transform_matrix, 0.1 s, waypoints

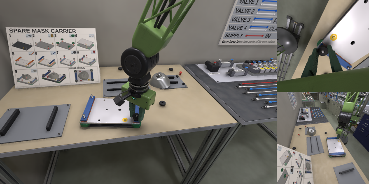R 734 128 43, 0 0 -100, 100 10 0, 28. Base. Camera 500 435 446, 49 -65 -58, -77 -64 6
matrix: -0.099 0.995 -0.002 0.734 0.995 0.099 -0.002 0.128 -0.002 -0.002 -1.000 0.043; gripper: 0.028
base: 0.000 0.000 0.000

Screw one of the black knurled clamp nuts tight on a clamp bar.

matrix: 0.538 0.843 -0.003 0.733 0.843 -0.538 0.000 0.128 -0.002 -0.002 -1.000 0.044; gripper: 0.000
